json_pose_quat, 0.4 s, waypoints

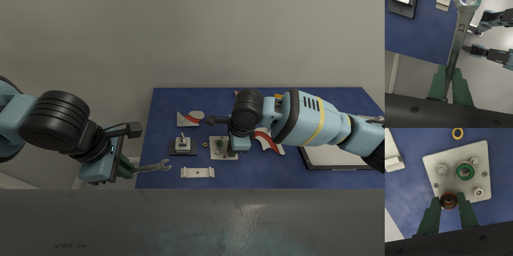R 400 -134 34, 0 0 -100, 100 -1 0, 27. L 278 160 143, 1 -21 -98, -100 -7 0, 12. Base. Head 0 54. Camera 115 0 551, 59 0 -81, 0 -100 0
{"right": {"position": [0.400, -0.134, 0.034], "rotation": [0.001, 0.710, 0.704, 0.002], "gripper": 0.027}, "left": {"position": [0.278, 0.160, 0.143], "rotation": [0.070, 0.727, -0.679, 0.076], "gripper": 0.012}, "base": [0.000, 0.000, 0.000], "head": [0.000, 0.944]}

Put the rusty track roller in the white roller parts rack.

{"right": {"position": [0.400, -0.134, 0.029], "rotation": [0.002, 0.710, 0.704, 0.002], "gripper": 0.021}, "left": {"gripper": 0.000}, "head": [0.000, 0.943]}
